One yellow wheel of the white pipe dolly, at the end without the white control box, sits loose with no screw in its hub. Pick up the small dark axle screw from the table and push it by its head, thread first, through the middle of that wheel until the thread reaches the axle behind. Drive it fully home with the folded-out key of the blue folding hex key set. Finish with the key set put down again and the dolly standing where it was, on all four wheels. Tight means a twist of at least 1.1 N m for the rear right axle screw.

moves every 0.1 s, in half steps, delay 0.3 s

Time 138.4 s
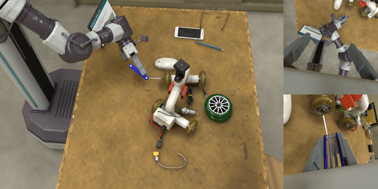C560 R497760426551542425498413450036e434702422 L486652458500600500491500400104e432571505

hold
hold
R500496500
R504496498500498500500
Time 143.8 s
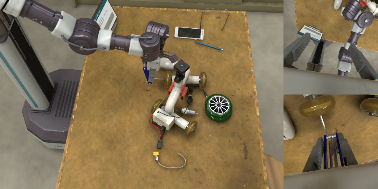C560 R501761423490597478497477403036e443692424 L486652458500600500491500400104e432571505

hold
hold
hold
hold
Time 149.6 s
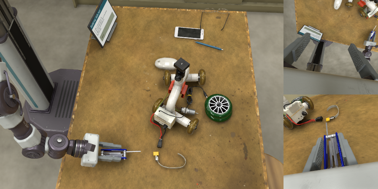C560 R475764341593536500501498400036e389681356 L486652458500600500491500400104e433571506

R498502503
hold
hold
hold
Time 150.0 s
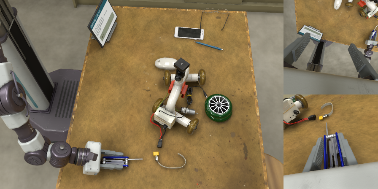C560 R476768337593537500500500400036e390689362 L486652458500600500491500400104e433571506

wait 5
R499494504
hold
hold
R498496503
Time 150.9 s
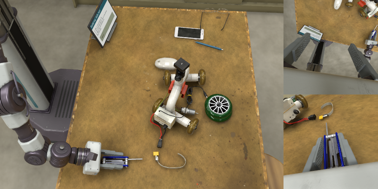C560 R476768337593536500500500400036e390690362 L486652458500600500491500400104e433571506

R498496503500500500515
R498496503500500500509
hold
hold
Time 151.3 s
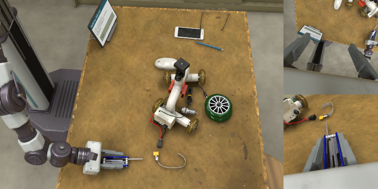C560 R477768337593536500500500400036e390689362 L486652458500600500491500400104e433571506

R498498503500500500510
R498496503
hold
R499492502
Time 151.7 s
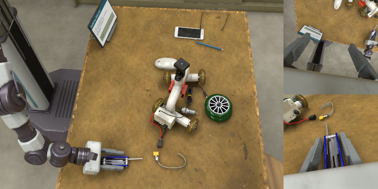C560 R477768337593537500500500400046e390689362 L486652458500600500491500400104e433571506

R498490503500500500528
R498476503
R496458502
R493430500
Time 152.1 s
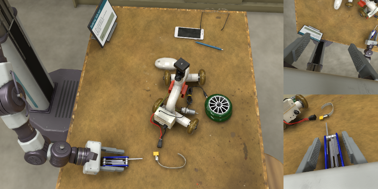C560 R477768337593537500500500400057e390689362 L486652458500600500491500400104e433571506

R486408503
R481396504
R478396504
R481418504
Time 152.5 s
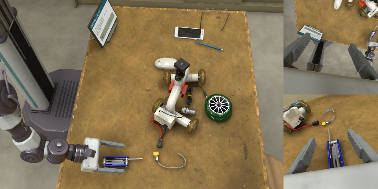C560 R476758337593537500500500400083e388679355 L486652458500600500491500400104e433571506

R486442503
R492472502
R496488502
hold
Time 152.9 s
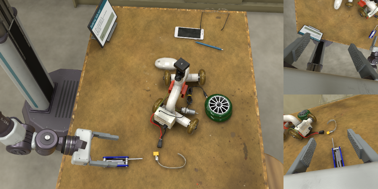C560 R472740337593537499500500400083e380659347 L486652458500600500491500400104e433571506

hold
hold
hold
hold
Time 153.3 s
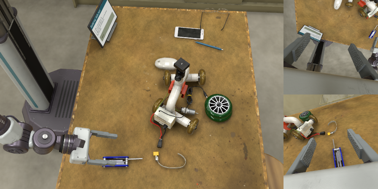C560 R472738337593537500500500400083e378656346 L486652458500600500491500400104e433571505

R497498501
hold
hold
R499498502
hold
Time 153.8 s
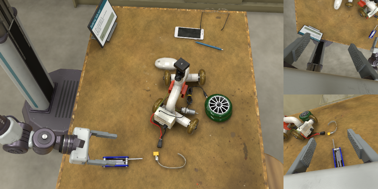C560 R471738337593537500500500400083e378656346 L486652458500600500491500400104e433571506

hold
hold
hold
hold
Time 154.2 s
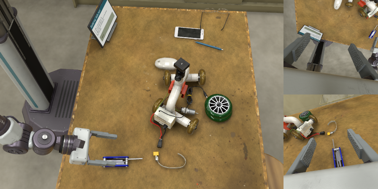C560 R471738337593537500500500400083e378657346 L486652458500600500491500400104e433571506

hold
hold
hold
hold
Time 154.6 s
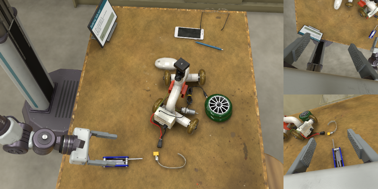C560 R471738337593537500500500400083e378657346 L486652458500600500491500400104e433571506

done
